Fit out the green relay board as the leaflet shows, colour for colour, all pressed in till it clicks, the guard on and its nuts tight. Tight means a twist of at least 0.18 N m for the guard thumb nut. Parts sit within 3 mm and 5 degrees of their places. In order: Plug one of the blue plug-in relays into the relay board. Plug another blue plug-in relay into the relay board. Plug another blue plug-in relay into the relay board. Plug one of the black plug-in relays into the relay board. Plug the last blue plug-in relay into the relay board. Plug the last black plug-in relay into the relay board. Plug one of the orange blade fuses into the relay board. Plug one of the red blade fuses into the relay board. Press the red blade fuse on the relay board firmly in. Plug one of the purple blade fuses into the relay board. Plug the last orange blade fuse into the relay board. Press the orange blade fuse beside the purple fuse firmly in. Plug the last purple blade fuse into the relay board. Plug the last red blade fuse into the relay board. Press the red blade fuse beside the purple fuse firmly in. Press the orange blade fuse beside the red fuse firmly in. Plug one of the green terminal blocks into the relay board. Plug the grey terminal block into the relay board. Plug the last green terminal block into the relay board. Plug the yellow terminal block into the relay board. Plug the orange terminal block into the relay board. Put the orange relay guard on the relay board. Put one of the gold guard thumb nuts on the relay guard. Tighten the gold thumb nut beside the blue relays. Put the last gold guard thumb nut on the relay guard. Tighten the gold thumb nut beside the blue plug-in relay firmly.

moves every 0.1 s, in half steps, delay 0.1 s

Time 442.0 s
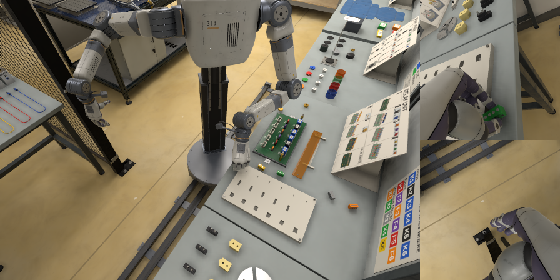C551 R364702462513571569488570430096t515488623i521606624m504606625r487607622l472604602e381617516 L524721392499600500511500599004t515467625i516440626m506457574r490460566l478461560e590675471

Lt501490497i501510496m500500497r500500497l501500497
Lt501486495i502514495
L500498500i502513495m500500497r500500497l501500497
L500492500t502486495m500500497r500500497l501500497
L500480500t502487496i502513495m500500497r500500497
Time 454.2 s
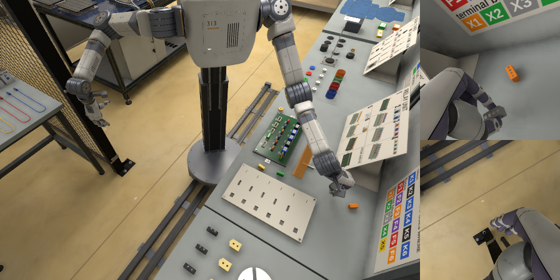C551 R364702461513571569488570430096t515488623i521606624m504606625r487607622l472604602e381617516 L622714356500600500400500493002t515466624i516443626m506456563r490459557l478459552e588656437

L492480514500502500500
L482458538500508500500
L471442562500512500500
L457446591501516502500e530554595
L446460608501520502500e528552608
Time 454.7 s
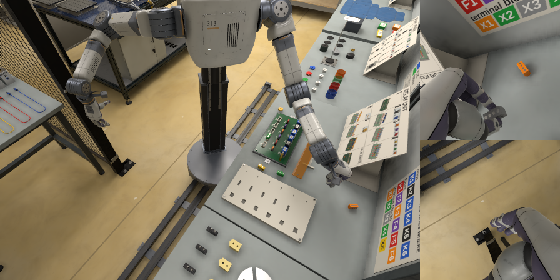C551 R364702461513571569488570430096t515488623i521606624m504606625r487607622l472604602e381617516 L618705364500600499400500499002t515467625i516443626m506455563r490458556l478458551e591662446

L437480617501522502500e522548618
L435492621501524502500e515542617
L436500620501524502500e512532617
L437502617501522502500e510522613
L437502617501522502500e510514613
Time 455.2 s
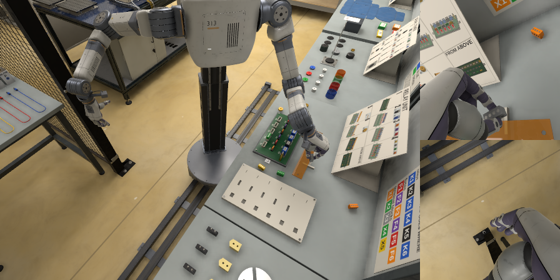C551 R364702462513571569488570430096t515488623i521606624m504606625r487607622l472604602e381617516 L603701393499600499402500518002t515467625i516443626m506455563r490458556l478458551e596674474

L439502616501522502500e511506611
L439502616503524501500e511498611
L438502619503524501500e511488611
L437508617501522502500e511480611
L439516616501522502500t503485495i502514495r500499500e514472611
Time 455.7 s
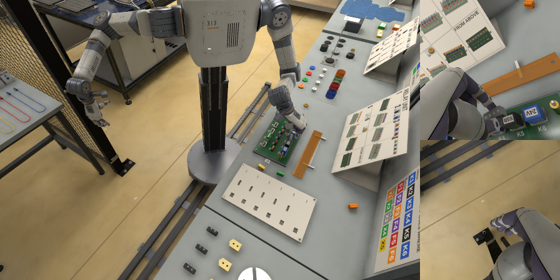C551 R364702462513571569488570430096t515488623i521606624m504606625r487607622l472604602e381617516 L587701422499600500407499536002t515467625i516443626m506455563r490458556l478458551e599674501

L445532606501520502500e514466602
L454546590501518502500
L466552562501512502500
L479546537501508502500
L490532515
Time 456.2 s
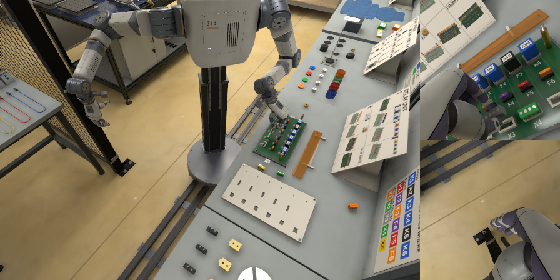C551 R364702462513571569488570430096t515488623i521606624m504606625r487607622l472604602e381617516 L576710444498600500413498549002t516466625i516442626m506455563r490457556l478458551e601667525

L497520506
hold
hold
hold
L502504499501504502500
L503508501501508502500
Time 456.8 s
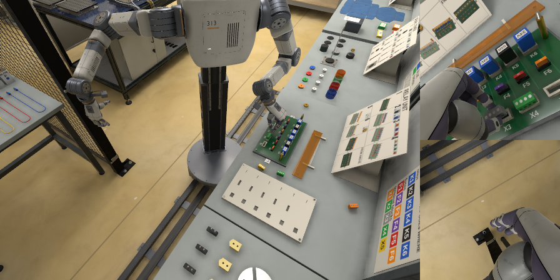C551 R364702462513571569488570430096t515488623i521606624m504606625r487607622l472604602e381617516 L575714445497600500413498550002t516466625i516442626m506455563r490457556l478458551e601666527

L501510502
L501510502
L500510500
L500508500
hold
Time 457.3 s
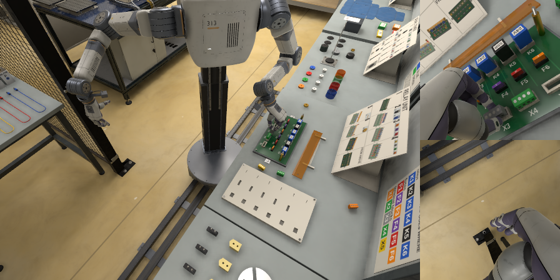C551 R364702462513571569488570430096t515488623i521606624m504606625r487607622l472604602e381617516 L576716445497600501415497553002t516466624i516442626m506455563r490457556l478458551e603665528

L500502500
hold
hold
Lt501485495i503515495
L500502500t501481493i503519492
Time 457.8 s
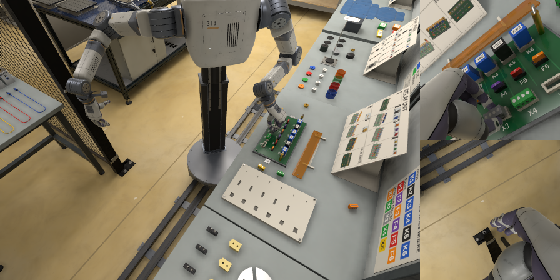C551 R364702462513571569488570430096t515488623i521606624m504606625r487607622l472604602e381617516 L575717445497600501415497553002t516466624i516442626m506455563r490457556l478458551e602665528

L500504500t502480492i504521491
L500508500
L500510500i504520492
L500510500
hold
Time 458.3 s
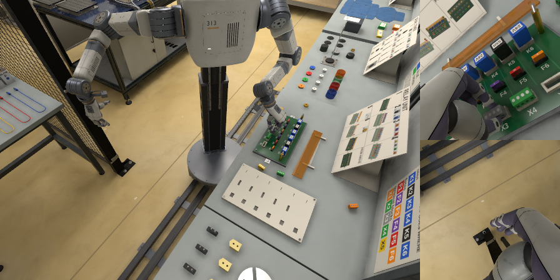C551 R364702462513571569488570430096t515488623i521606624m504606625r487607622l472604602e381617516 L576718445497600501415497553002t516466624i520443626m506455563r490457556l478458551e602665528

hold
L498506497
hold
hold
Lt501480493i497521491
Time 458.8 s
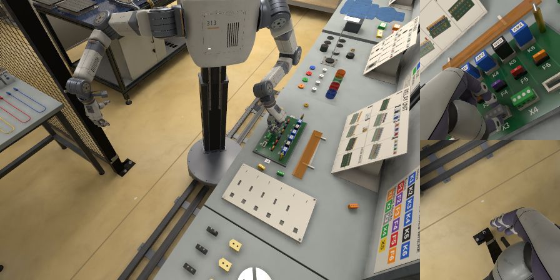C551 R364702462513571569488570430096t515488623i521606624m504606625r487607622l472604602e381617516 L576718445497600501415497552002t518466624i523443626m506455563r490457556l478458551e602665528

hold
hold
Lt504484495i503515495
Lt502495499i501505499
Lt501501500i500499500
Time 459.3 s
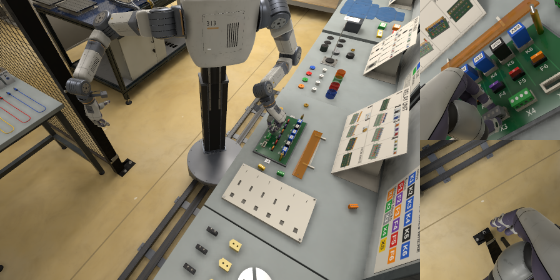C551 R364702462513571569488570430096t515488623i521606624m504606625r487607622l472604602e381617516 L575718445497600500415497553002t515466624i516443626m506455563r490457556l478458551e602665528

L501506502502500499500t500503500i499497500
Lt500505499i499495499
Lt500507500i499491499m500501505r500502503l500501504
Lt500504500i499493499m500501504r500503504l500501503
Lt500500501i500497500m500501507r500500505l501502506
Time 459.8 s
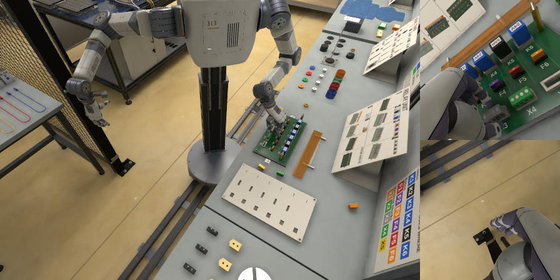C551 R364702461513571569488570430096t515488623i521606624m504606625r487607622l472604602e381617516 L576718445497600501415497553012t515473624i515435625m506456565r490458558l478459553e602665528

L500498500m500500504r500501503l500500503
L500492500t500499500m500499504r500500502l500500503
L499482498500502500500m500499503r500500502l500500502e510498494
L499460489500508500500r500500502
L500440475500516500500m500500502r500500502
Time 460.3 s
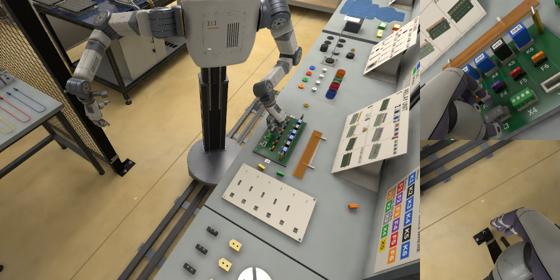C551 R364702462513571569488570430096t515488623i521606624m504606625r487607622l472604602e381617516 L575716445497600501416497554013t515472624i515434625m506456572r490459563l478460558e603665527

L500430452500532500500r500500502l501500501
L498432430499546498500m500500501r500500502
L497452412499560498500m500501501e557486425
L497472403499566498500l500501501e563478419
L497492401500570500500
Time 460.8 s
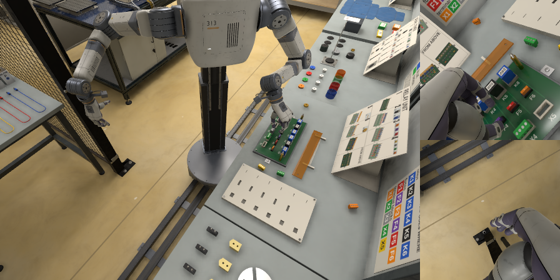C551 R364702462513571569488570430096t515488623i521606624m504606625r487607622l472604602e381617516 L575701430499600501440498580012t515472624i515434625m507456574r490459566l479460559e611664516

L496500399498570501500
L497500401498570501500
L497500401497570502500
L498504398497572502500
L498514398497570502500
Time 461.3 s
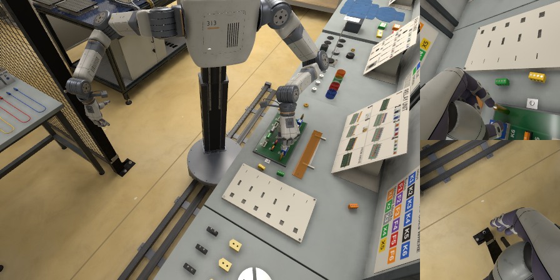C551 R364702462513571569488570430096t515488623i521606624m504606625r487607622l472604602e381617516 L574701405500600501495499600012t515472624i515434625m507457574r490459566l479461560e624657497

L501530403497566502500
L500548413497560502500
L500560434498546501500
L499560457498530501500
L497546479499516503500
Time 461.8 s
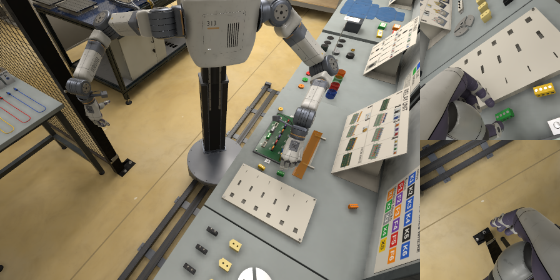C551 R364702461513571569488571430096t515488623i521606624m504606625r487607622l472604602e381617516 L574710385500600500543500590012t515472624i515434625m507457574r490459566l479461560e626653478

L501526493
L500512500
hold
hold
hold
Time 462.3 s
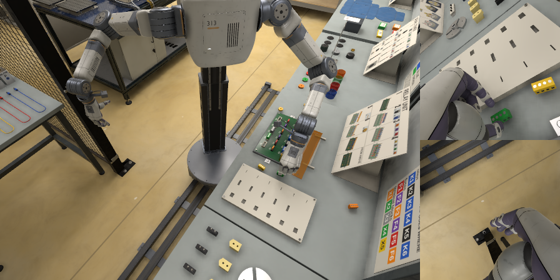C551 R364702462513571569488570430096t515488623i521606624m504606625r487607622l472604602e381617516 L574715383499600500547501588012t515472624i515434625m507457574r490459566l479461560e624654476

L499502498499500498500t500502500i500498500
L501506497499498498500
L501512497
L502518499t500501500
L500524500
L500524500
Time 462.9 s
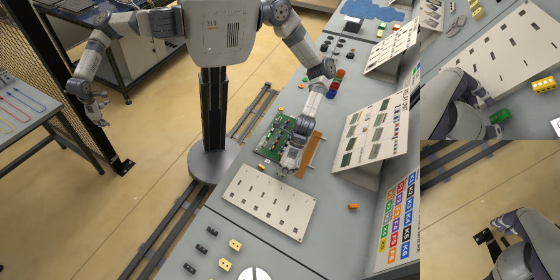C551 R364702462513571569488570430096t515488623i521606624m504606625r487607622l472604602e381617516 L574717383500600499546501589015t515474624i516432625m507457574r490459566l479461560e623655476

L500518500
hold
L500504500
hold
hold
hold
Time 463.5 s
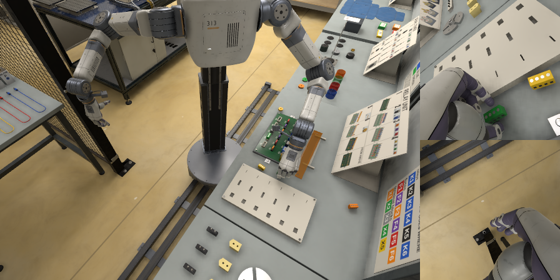C551 R364702462513571569488570430096t515488623i521606624m504606625r487607622l472604602e381617516 L574721383500600499546501589015t515474624i516432625m507457574r490459566l479461560e622656476

Lt500495500i500505500
hold
Lt500495500i500505500
Lt500496500i500505500
Lt500496500i500505500
Lt500496500i501505500
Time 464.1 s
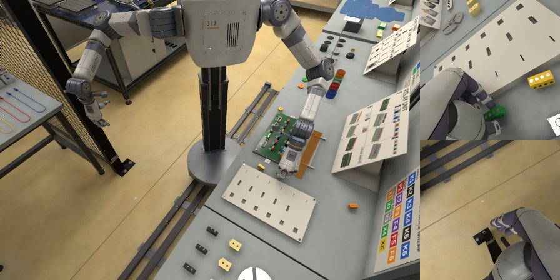C551 R364702462513571569488570430096t515488623i521606624m504606625r487607622l472604602e381617516 L574721383500600499546501589005t515468624i516439626m507457574r490459566l479461560e622656476

Lt500496500i501506500
Lt500496498i501505498l500500499
Lt501491497i501510496m500500497r500500497l501500498
Lt501486495i502513494l501500497
L500498500m500500497r500500497
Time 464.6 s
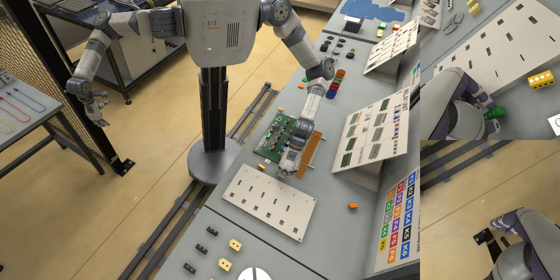C551 R364702462513571569488570430096t515488623i521606624m504606625r487607622l472604602e381617516 L574721383500600499546501589002t515467624i516442625m507457572r490459564l479461558e622656476

L500492500t501485496m500500497r500500497l501500497
L500480500m500500497r500500497
L500466500i502513496m500500497r500500497l501500498
L502462499t502487495m500500497r500500497l500500498
L502470499
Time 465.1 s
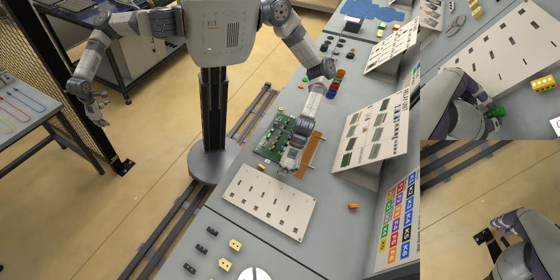C551 R364702462513571569488570430096t515488623i521606624m504606625r487607622l472604602e381617516 L574717383500600499546501589001t515465624i516442625m507457568r491460560l480461555e623655476

L500484500502500499500i502514495m500500497r499499498l500499498
hold
hold
Lt502487496m500499498r500499498l500499499
hold
L501500502
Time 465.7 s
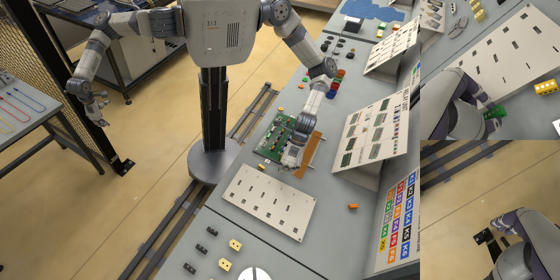C551 R364702461513571569488570430096t515488623i521606624m504606625r487607622l472604602e381617516 L574714383500600500546500589002t515466624i516442625m507456564r490459557l479460552e624654475

L501494506500504500500r500498499l500499499
L502484512500510500500
L503460535498522501500
L507436558498536501500
L511418585498552501500
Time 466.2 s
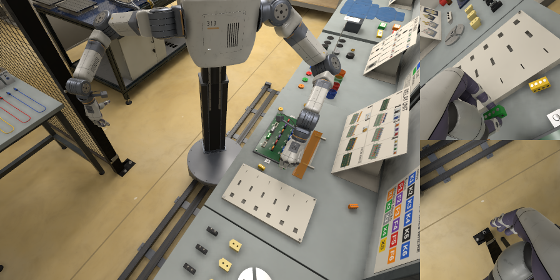C551 R364702461513571569488570430096t515488623i521606624m504606625r487607622l472604602e381617516 L575708387500600499555501584002t515466624i516442625m507455563r490457556l478458551e627651477

L513416601499564503500
L513432610499572503500
L513456610499574503500
L514480611502574503500
L514498611502572503500
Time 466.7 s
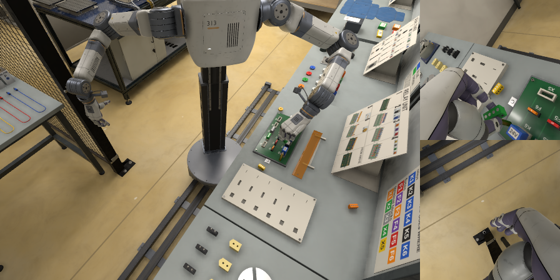C551 R364702462513571569488570430096t515488623i521606624m504606625r487607622l472604602e381617516 L578693412499600498591502542002t515466624i516442625m507455563r490457556l478458551e641631488

L512518612502572503500
L512534612502574503500
L511548611502574503500
L511556611502572503500
L510560600502564503500
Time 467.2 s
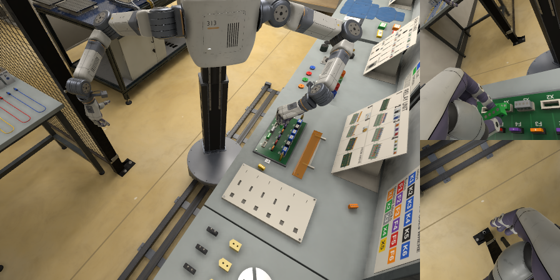C551 R364702462513571569488570430096t515488623i521606624m504606625r487607622l472604602e381617516 L581700439496600500598504482002t515466624i516442625m507455563r490457556l478458551e644623496

L509560586501556502500
L505554559503538501500
L503546535502522499500
L502532515502510499500
L500516504
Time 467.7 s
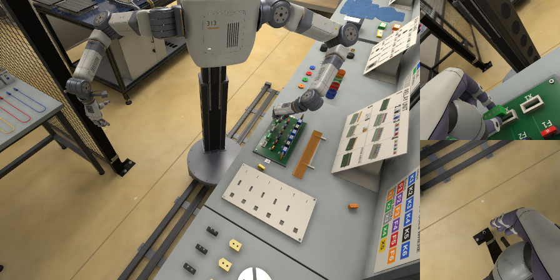C551 R364702462513571569488570430096t515488623i521606624m504606625r487607622l472604602e381617516 L582712455495600502586506450002t515466624i516442625m507455563r490457556l478458551e643627497

L500506500
L500502500
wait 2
L500502500
L500504500
L500508500
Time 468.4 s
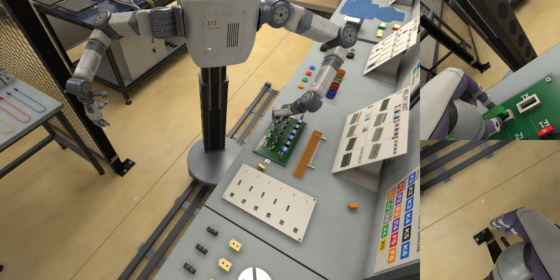C551 R364702462513571569488570430096t515488623i521606624m504606625r487607622l472604602e381617516 L582714455495600503586505449002t515466624i516442625m507455563r490457556l478458551e642628497

L498512501
L498512501
L500510500
hold
hold
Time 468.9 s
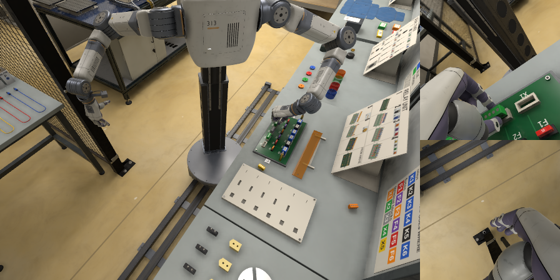C551 R364702462513571569488570430096t515488623i521606624m504606625r487607622l472604602e381617516 L582716456495600503586506449002t515466624i516442625m507455563r490457556l478458551e642630497

hold
L500504500t502485495i503516494
L500506500t502482494i503518492
L500510500i503519492
L501510502
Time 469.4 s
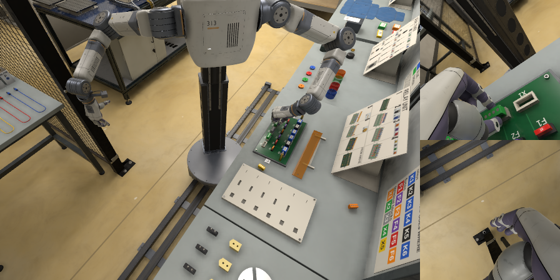C551 R364702462513571569488570430096t515488623i521606624m504606625r487607622l472604602e381617516 L582717456495600503586506449002t515466624i516443625m507455563r490457556l478458551e641630497

L501510502t502481493
hold
L503506501
hold
L500504500
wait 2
Lt502486496i503514495
Lt501495499i501505499
Lt500501500i500499500
Lt500503500i499497500
Lt500505500i499495500
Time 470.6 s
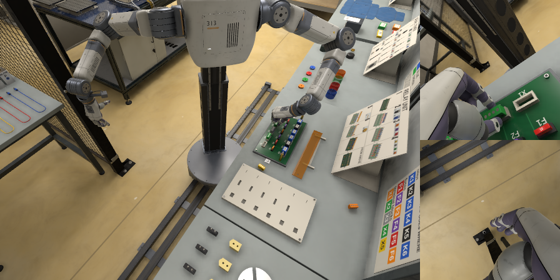C551 R364702462513571569488570430096t515488623i521606624m504606625r487607622l472604602e381617516 L582718455495600503586505449003t515467624i516441626m507455563r490457556l478458551e641631497

Lt500506500i499493500m500499503r500502504l500501504
Lt500503500m500501504l500501503
L500500500i500498500m499501508r500502507l501502505
Lr500501504l500500503
L500492500m500499504r500500504l500500503
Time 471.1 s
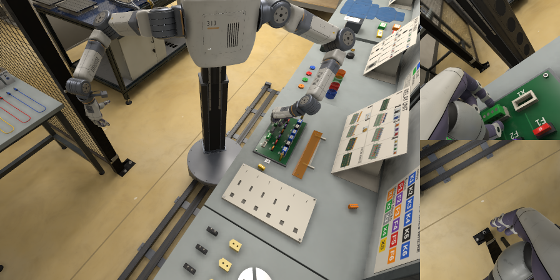C551 R364702462513571569488570430096t515488623i521606624m504606625r487607622l472604602e381617516 L582718456495600503586506449012t515472624i515434626m507456568r490459560l478460554e641631497

L498480497500498500500m500500502r500500502l500500502
L494464485500490500500m500500502r500500502
L486458467500480500500m500500502r500500502l500500501
L473466439499462498500m500500502l501500501
L461482414499448498500r500501501
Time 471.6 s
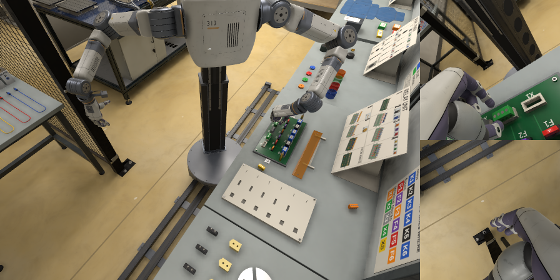C551 R364702462513571569488570430096t515488623i521606624m504606625r487607622l472604602e381617516 L581712453495600502589505455012t515472624i515434626m506456573r490459565l478460558e642629497

L455494395499436498500
L453500387499430498500l500501501e481542465
L449500384499428498500
L449500384499428498500
L447500385501428497500
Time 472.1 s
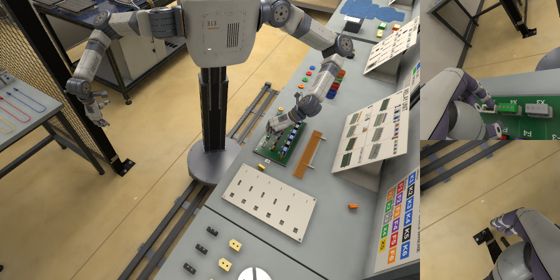C551 R364702461513571569488570430096t515488623i521606624m504606625r487607622l472604602e381617516 L570710428497600500600503506012t515472624i515434626m506457574r490460566l479461559e638637490

L446500383501428497500
L447500385500428496500
L451502392498434497500
L462512416499448498500
L473524439499462498500
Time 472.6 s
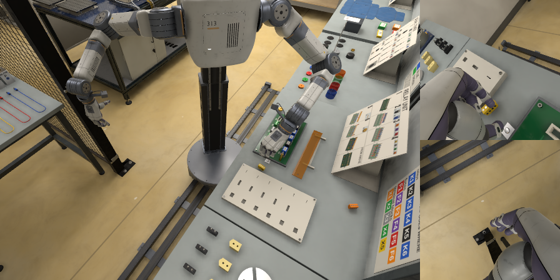C551 R364702461513571569488570430096t515488623i521606624m504606625r487607622l472604602e381617516 L558710400499600501580501560012t515472624i515434626m506457574r490460566l479461559e627652478

L486528467499478498500
L495526487499490498500
hold
L500506500
hold
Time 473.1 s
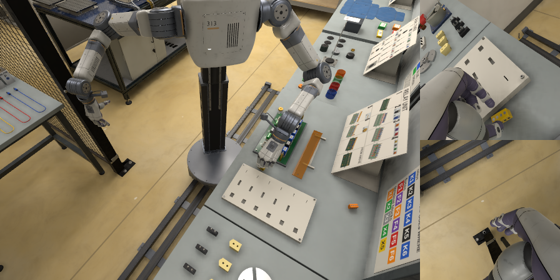C551 R364702462513571569488570430096t515488623i521606624m504606625r487607622l472604602e381617516 L554715392499600500567500574012t515472624i515434626m506457574r490460566l479461559e619659474

hold
hold
L500504500t500502501i500497500
L502510499
L502520499t500502500
L500524500499502498500
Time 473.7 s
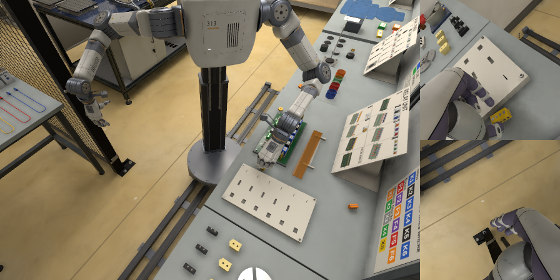C551 R364702462513571569488570430096t515488623i521606624m504606625r487607622l472604602e381617516 L554716392500600500567500574015t515474625i515432626m506456574r490460566l479461559e619659474

L500522500
L499514498
L499508498
hold
hold
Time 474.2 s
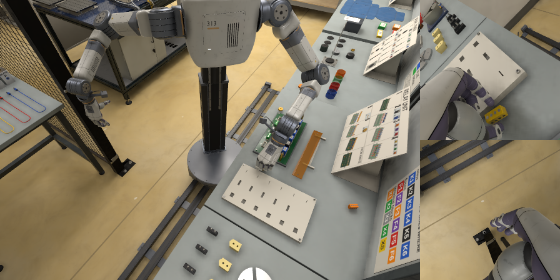C551 R364702462513571569488570430096t515488623i521606624m504606625r487607622l472604602e381617516 L554720391500600500568500573015t515475624i516432625m506456574r490460566l479461559e618660474

Lt500495500i500504500
hold
L500500500t500495500i500505500
Lt500496500i500505500
Lt500496500i500505500
Lt500496500i500505500
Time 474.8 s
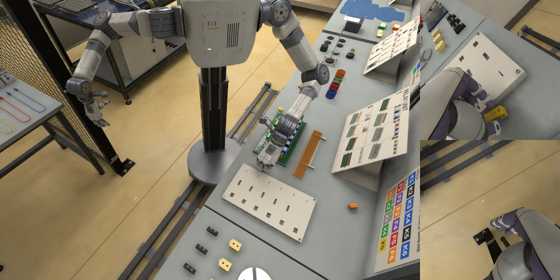C551 R364702462513571569488570430096t515488623i521606624m504606625r487607622l472604602e381617516 L554720391500600500568500573006t515468624i516439626m506456574r490460566l479461559e618660474

Lt500496500i501505500
Lt500497499i501504499
Lt501492497i502509496m500500498r500499498l500499498
Lt501487495i502513494m500500497r500500497l501500497
Lt501486495m500500497r500500497l501499497
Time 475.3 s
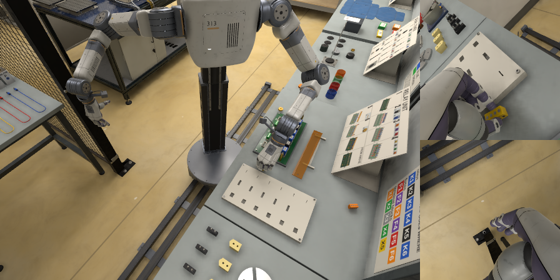C551 R364702462513571569488570430096t515488623i521606624m504606625r487607622l472604602e381617516 L554720391500600500568500573002t515467624i516442625m506456573r490460565l479461558e618660474

L500494500m500500497r500500497l501499497
L500486500m500500497r500500497
L500472500t502487496i502513496m500500497r500500497l500500498
L500464500m500500497r500500497l500500498
L499466498
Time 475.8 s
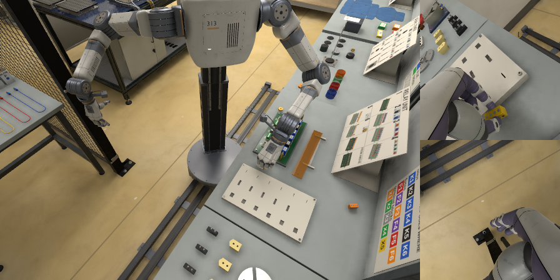C551 R364702462513571569488570430096t515488623i521606624m504606625r487607622l472604602e381617516 L554717391500600500568500573002t515466624i516442625m506456568r491460560l479460554e619659474

L500478500m500500497r500499497l500499498
hold
Lm500500497l500499498
Lr499499499
hold
Lm500499499r499498499
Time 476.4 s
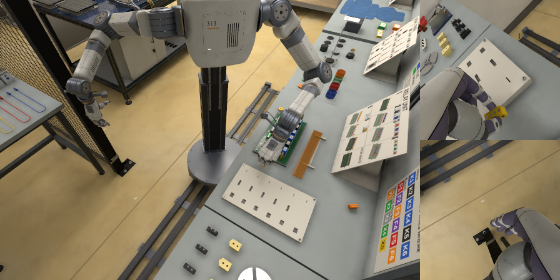C551 R364702462513571569488570430096t515488623i521606624m504606625r487607622l472604602e381617516 L554713391500600500568500573002t515466624i516442625m507456564r490459556l478459551e620658474

L500494500500498500500
L501486502500494500500
L503482510500486500500
L504486519500474500500
L507490528500458500500
L509496536500446500500
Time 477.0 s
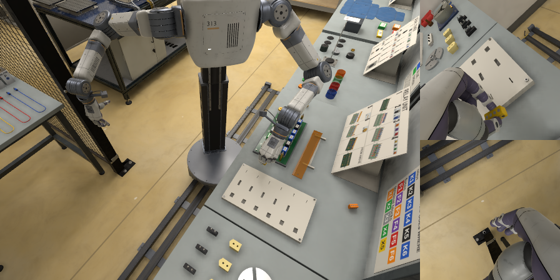C551 R364702461513571569488570430096t515488623i521606624m504606625r487607622l472604602e381617516 L555710393500600500561500579002t515466624i516442625m507455563r490457556l478458551e620659477

L509498541500436500500
L510500543500432500500
L510500543500432500500
L510500543499432498500
L510500543499430498500
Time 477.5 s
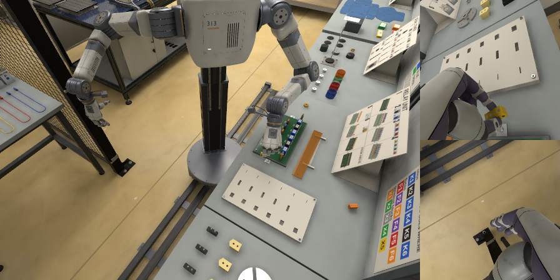C551 R364702462513571569488570430096t515488623i521606624m504606625r487607622l472604602e381617516 L557710403499600500513500599002t515466624i516442625m507455563r490457556l478458551e612667492

L511500544499430498500
L509502545500430500500
L509502545502430499500
L508502543502430499500
L508502543501432497500
